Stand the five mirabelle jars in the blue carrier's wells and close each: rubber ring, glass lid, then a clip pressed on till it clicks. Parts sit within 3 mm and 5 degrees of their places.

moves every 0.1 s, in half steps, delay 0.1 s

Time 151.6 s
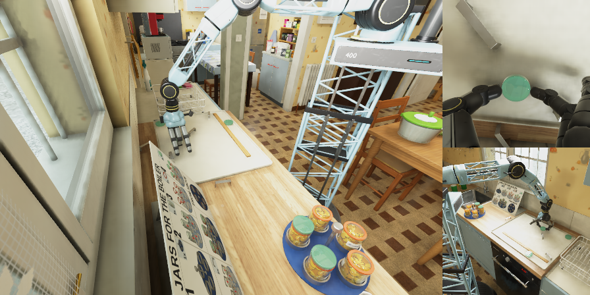C535 R448646467500600501543501410053t500461661i530624657m500537664r470624657e528492478

hold
R500500500
Rt500500501m500496496
Rm500499500
Rt500503500i500498502m500497500r500498502
Rt500504499i500495504m500496501r500494505
Ri500493506r500493506
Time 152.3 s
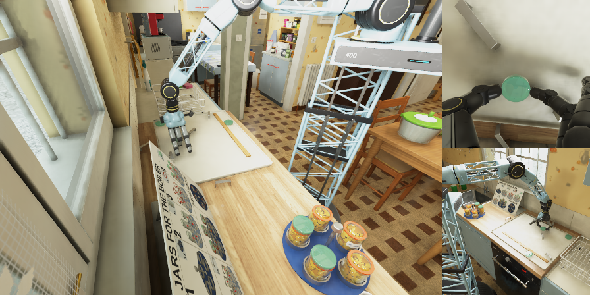C535 R448646467500600501543501410052t500461662i530624657m500536663r470624657e527492477

R502498499i500492506m500496499r500492506
Rt500503499i500493505r500492506
R500498500i500493505r500492506
R500498500i500495504r500493505
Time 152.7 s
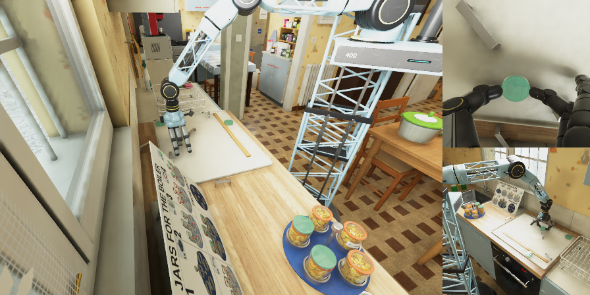C535 R449646467500600501543501410049t500463661i530616664m500535663r470615664e528492478

R500496500t500502499i500495503m500497499
R500494500i500496503
R500490500t500502499m500497499
R500480500i500498502m500497498r500498501
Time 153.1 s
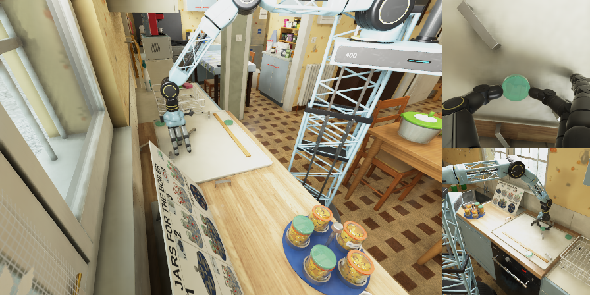C535 R449645467500600501543501410047t500463660i530609668m500534663r470609669e528491478

R500470500t500503499i500496502m500496498r500496502
R500470500t500504499i500495503m500495498r500494503
Rt500505498i500494503m500494498r500493504
R500496500i500493504r500493504
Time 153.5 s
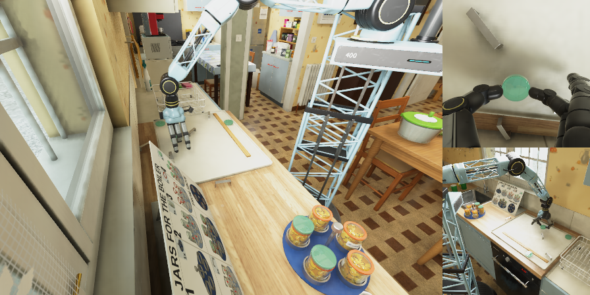C535 R449640467500600501543501410047t500463660i530605671m500534662r470605671e528486478

Ri500493504r500493503
Ri500494503r500495502
R507490492i500496502
R519474480
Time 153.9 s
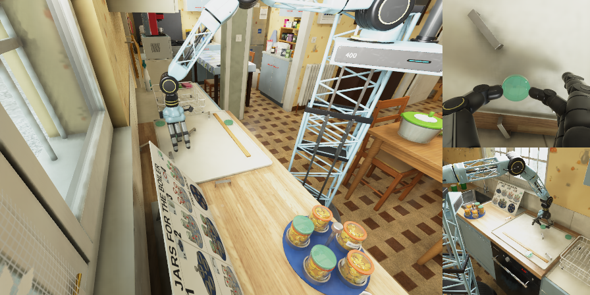C535 R449640467500600501543501410047t500463660i530598675m500534662r470596675e528486478

R540462457i500498501r500499501
R566458432500502500500e513420452
R582460414499504498500e517418437
R585464408499504498500
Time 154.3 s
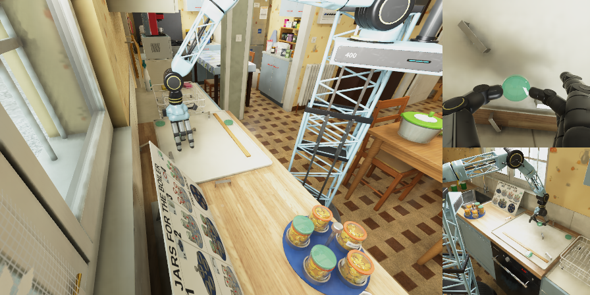C535 R456633458499600500542501409047t500463660i530595676m500534662r470596676e530474472

R584468411499506498500
R585470412501506497500
R586472410501506497500
R587472407500508500500
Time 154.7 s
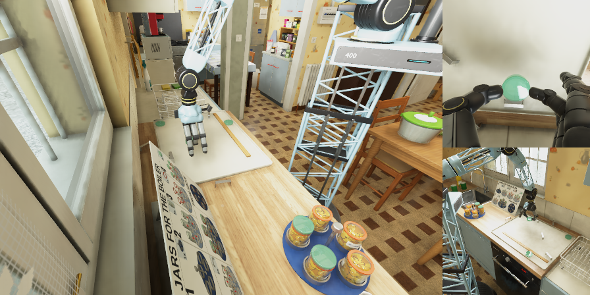C535 R474626438500600500539500408047t500463660i530595676m500534662r470595676e534459458

R586474410500508500500
R586474410501508497500
R585476408501508497500
R585476408499508498500
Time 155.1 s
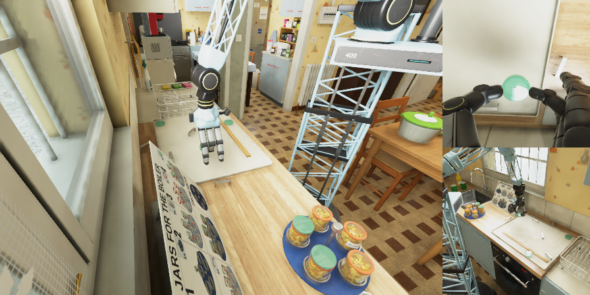C535 R493620418499600500533500406047t500463660i530595676m500534662r470595676e542448441

R586478410499510498500
R586478410500510500500
R585478408502510499500
R585478408501510497500
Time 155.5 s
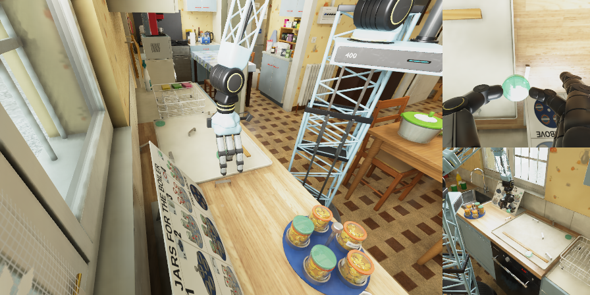C535 R511616398499600500526500404047t500463660i530595676m500534662r470595676e552440424

R585480408499508498500
R586482410500508500500
R588482409500510500500
R587484407499510498500
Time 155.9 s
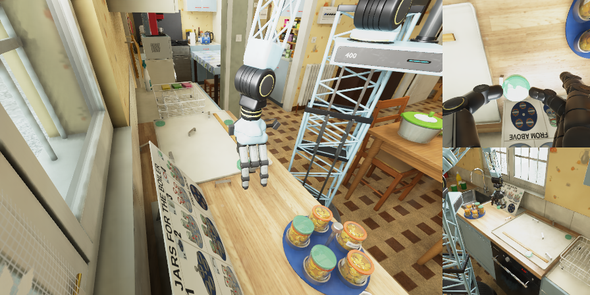C535 R528611378500600500519500402047t500463660i530595676m500534662r470595676e565435407

R585484408499510498500e575488428
R584486409500508500500e579490428
R587486407500508500500
R587488407500508500500
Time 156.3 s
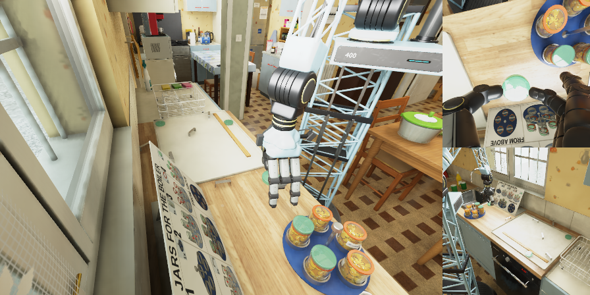C535 R547608358500600500512500401047t500463660i530595676m500534662r470595676e580432392

R585490408500508500500
R585492408500508500500
R585496408500506500500
R585500408500506500500
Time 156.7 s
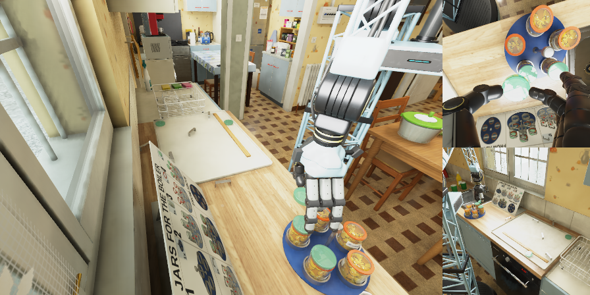C535 R565606338500600500506500400047t500463660i530595676m500534662r470595676e596432379

R585506408500506500500
R585514408498506501500
R576530417
R560548435500502500500
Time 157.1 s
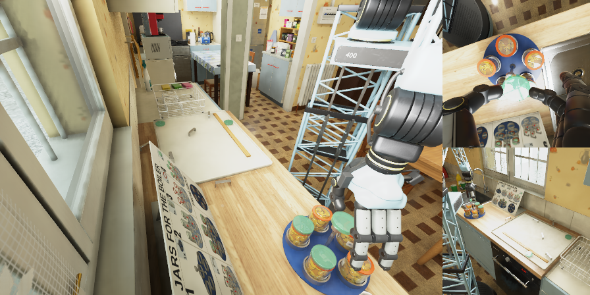C535 R584607318500600500501500400047t500463660i530595676m500534662r470595676e612437368

R538554458
R518548481
R505532496
R500516500
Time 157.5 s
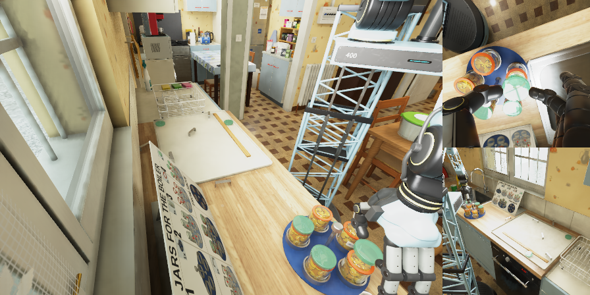C535 R593618307500600501500501400047t500463660i530595676m500534662r470595676e618448360

R500504500497500499500
hold
hold
hold
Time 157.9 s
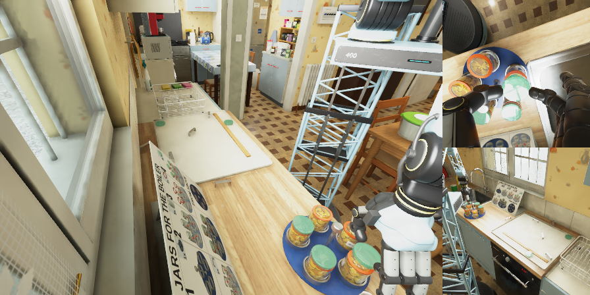C535 R593620307500600500500500400047t500463660i530595676m500534662r470595676e617449360

hold
R498512501
R498524501
R498528501
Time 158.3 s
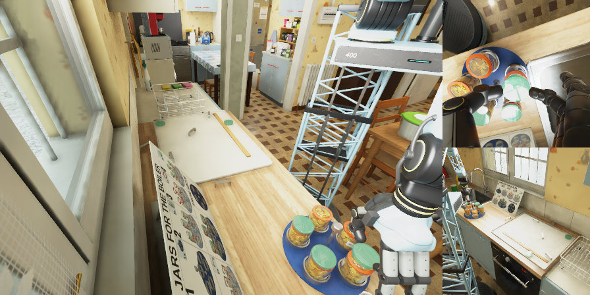C535 R593621308500600500500500400047t500463660i530595676m500534662r470595676e617450360

R500524500
R501516502
R501512502t500504498m500496498
R500504500t500501500m500498500
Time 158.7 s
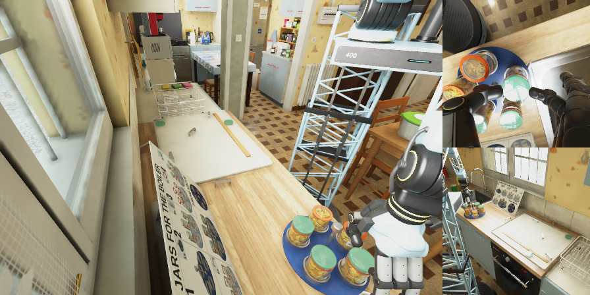C535 R593626308500600500500500400047t500463660i530595676m500534662r470595676e616454358

R500496500t500500501m500500501
R500494500t500499500m500501502
Rt500499501m500501502
Rt500497503i500510495m500502502r500510495
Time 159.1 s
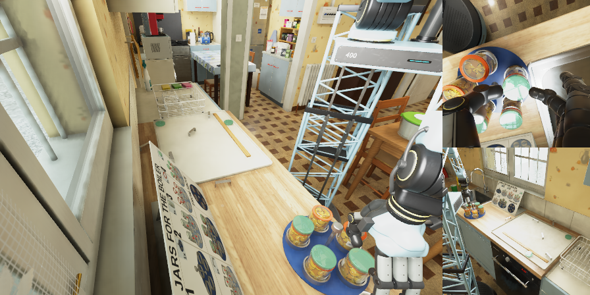C535 R593626307500600500500500400048t500463660i530595676m500535664r470595676e616454358

Ri500517491m500502501r500517491
R500496500i500521487m500502501r500517490
R501484502t500499501i500518487r500516489
R499468503r500513490
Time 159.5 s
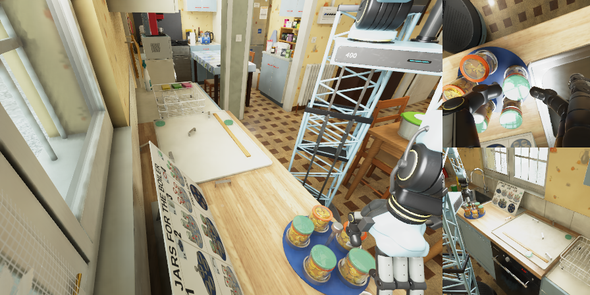C535 R593625307500600500500500400053t500460663i530613666m500537665r470611667e616454358

R496446511i500508493m500501500r500510492
R491432524t500501498i500505496m500500499r500506495
R478436558500498500500r500503497e493432538
R467450592502494499500m500500499r500502498e477432546
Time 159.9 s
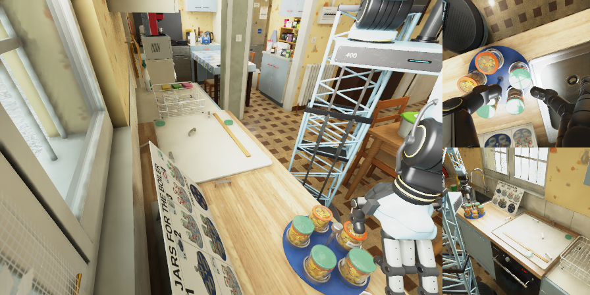C535 R592613311500600499500499400053t500461663i530624658m500537665r470623658e617445362

R460468611502494499500m500500499e457442550
R457480617502494499500
R458492618502492499500
R459498618502490499500
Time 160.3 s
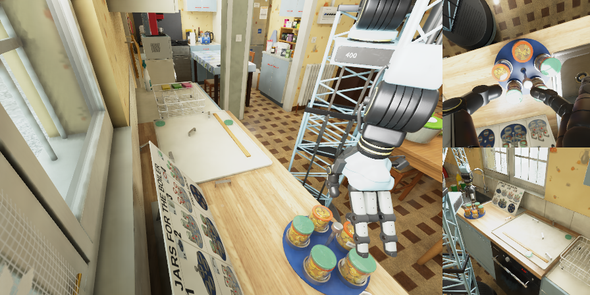C535 R583607335500600499505499400053t500461662i530624657m500537664r470624657e609432373

R458502618502490499500
R458504618500490500500
R458504618500490500500
R458506618502490499500
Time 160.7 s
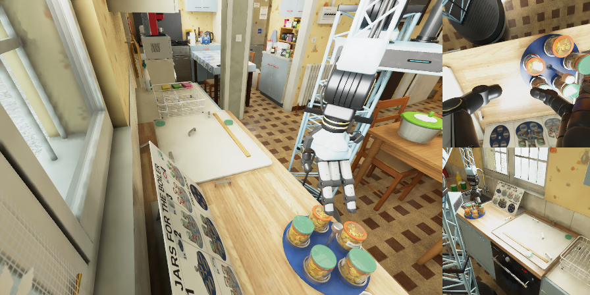C535 R575608360500600499513499401053t500461662i530624657m500537664r470624657e595427385

R458510618502490499500
R459512616502490499500
R459512618500488500500
R459512618501488502500
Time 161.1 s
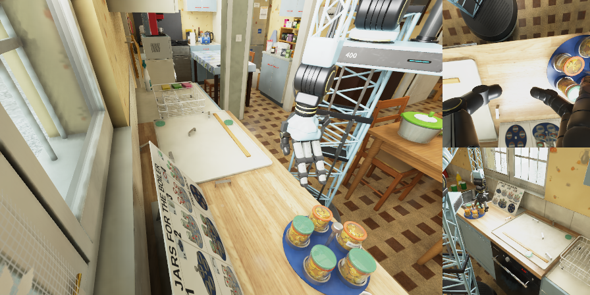C535 R566610386500600500521500402053t500461662i530624657m500537664r470624657e580426398

R459512618501488502500
R459514616502488499500
R457514617502488499500
R457516617500490500500
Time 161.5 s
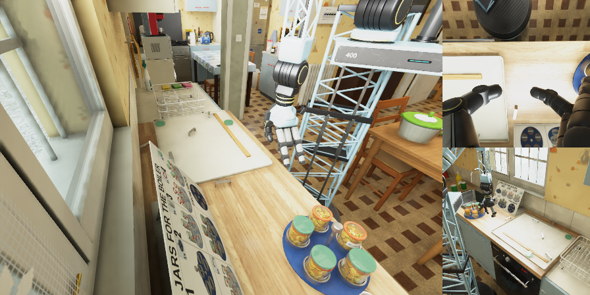C535 R557613411500600500530500405053t500461662i530624657m500537664r470624657e566427414

R459516618500490500500
R459516618500488500500
R459518616501488502500
R459518616501488502500
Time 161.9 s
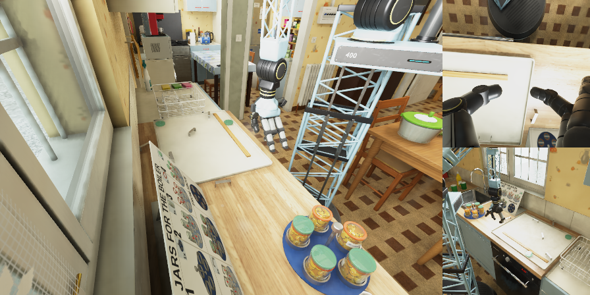C535 R548616437500600499539499408053t500461662i530624657m500537664r470624657e554430433

R458518614500490500500
R459518616500490500500
R458520618500490500500
R459522616501490502500
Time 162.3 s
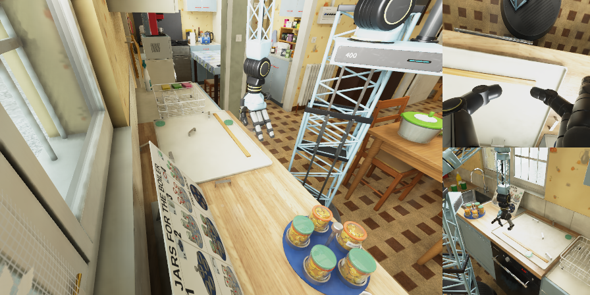C535 R540620462500600499547499411053t500461662i530624657m500537664r470624657e546434456

R459522611501492502500
R460522609500492500500
R460522611500492500500
R461522612501492502500e506528618
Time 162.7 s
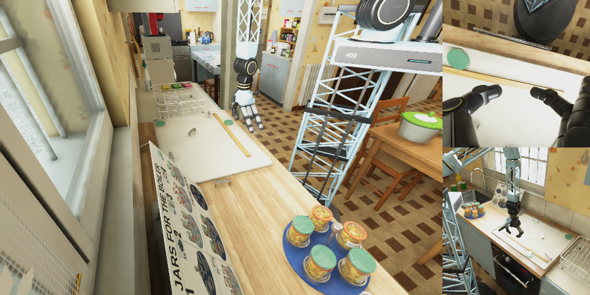C535 R531625487500600500552500415053t500461662i530624657m500537664r470624657e543439483

R460526611501494502500e511532616
R458528610500494500500e517538620
R462530605500496500500e520544612
R467528592e521540594
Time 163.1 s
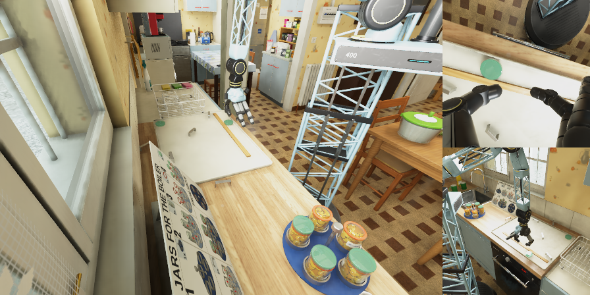C535 R523631511501600500557499418053t500461662i530624657m500537664r470624657e546447510

R476528564e513536562
R486526537e504530533
R492518517501500502500e499520512
R498510505
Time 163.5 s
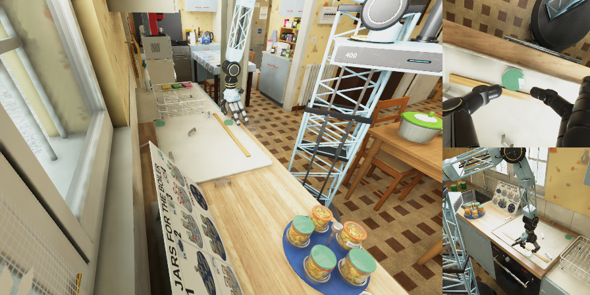C535 R519637523500600500557499418053t500461662i530624657m500537664r470624657e550455526

hold
hold
hold
R499518503
